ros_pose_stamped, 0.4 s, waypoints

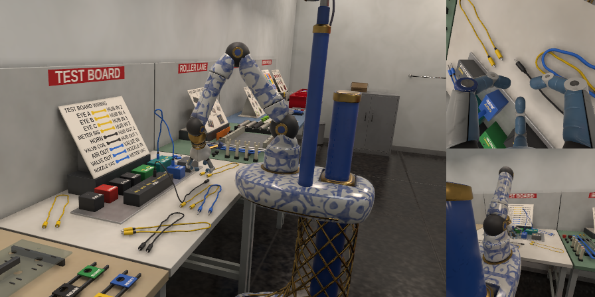R 402 -20 80, 5 -53 -85, -7 84 -53, 36, tips 0 -26 133, 22 13 133, -22 13 133. Base. Camera -202 1513 597, 31 -92 -25, -94 -33 5
pose: {position: {x: 0.4015, y: -0.0204, z: 0.0799}, orientation: {x: -0.042, y: 0.960, z: -0.275, w: 0.012}}
gripper: {position: 0.0355}
thumb: {thumb_x: 0.0000, thumb_y: -0.0264, thumb_z: 0.1327}
index: {index_x: 0.0218, index_y: 0.0126, index_z: 0.1327}
middle: {middle_x: -0.0224, middle_y: 0.0126, middle_z: 0.1326}
base: {forward: 0.0000, left: 0.0000, turn_left: 0.000}

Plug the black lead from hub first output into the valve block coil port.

pose: {position: {x: 0.4011, y: -0.0414, z: 0.0364}, orientation: {x: -0.041, y: 0.961, z: -0.274, w: 0.015}}
gripper: {position: 0.0245}
thumb: {thumb_x: 0.0000, thumb_y: -0.0221, thumb_z: 0.1328}
index: {index_x: 0.0167, index_y: 0.0099, index_z: 0.1321}
middle: {middle_x: -0.0177, middle_y: 0.0102, middle_z: 0.1325}
base: {forward: 0.0001, left: -0.0002, turn_left: -0.001}
